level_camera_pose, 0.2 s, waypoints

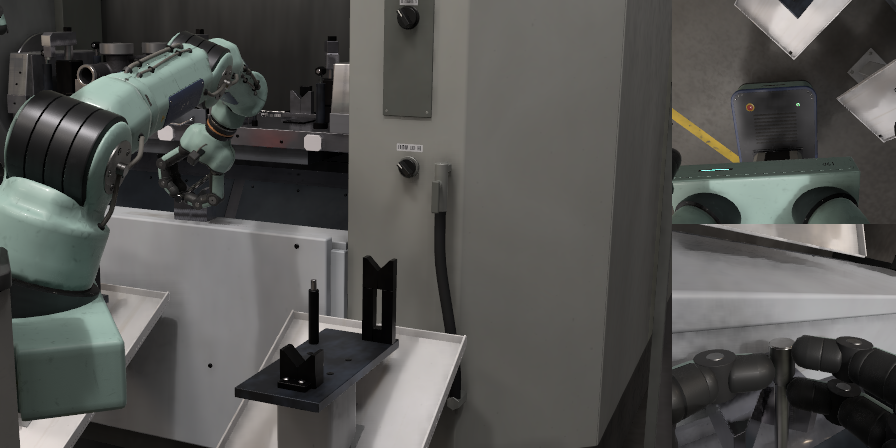R -316 373 1998, -49 80 36, -79 -58 22, 8, tips 0 -18 159, 15 14 160, -15 13 160. L -589 18 1475, 0 100 0, 94 0 34, 152, tips 0 92 177, 15 -91 178, -15 -91 178. Camera 556, 0 21 98, 100 -1 0
R421593749451580536421442522008t500500500i500500500m500500500 L353504619500600500594500534152t500500500i500500500m500500500

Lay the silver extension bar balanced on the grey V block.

R421595750451580536421442522000t500512494i500490494m500489493
